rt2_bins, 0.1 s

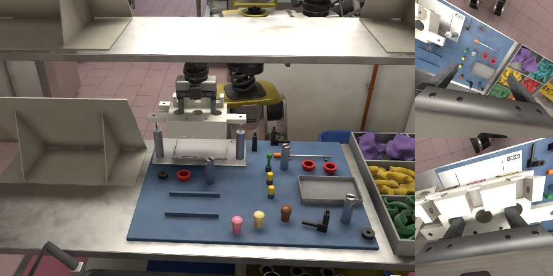R 377 -248 1049, 0 0 -100, 22 98 0, 78. L 438 48 1224, 0 0 -100, 0 100 0, 110. Base. Camera 1402 -374 1637, -83 12 -54, 16 99 -2

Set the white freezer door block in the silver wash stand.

0 125 129 127 128 128 128 98 128 128 128 128 128 128 0 128 128 128
